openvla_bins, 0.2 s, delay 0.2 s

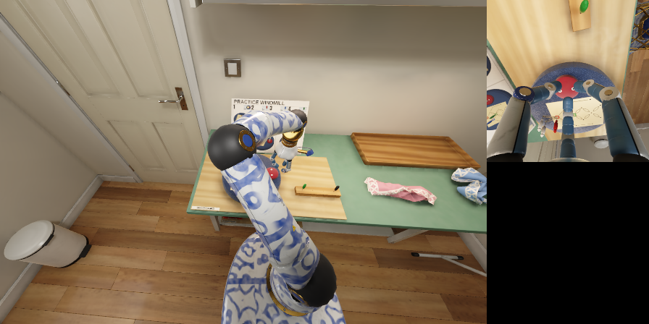R 175 19 755, -1 63 77, -71 54 -45, 23, tips 0 -20 147, 17 10 146, -17 10 147. Base. Head 0 50. Camera 1540, 0 -64 -77

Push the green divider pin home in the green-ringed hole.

147 137 123 127 121 118 42 128 128 128 128 128 128 128 128 128 128 128 128 128 128
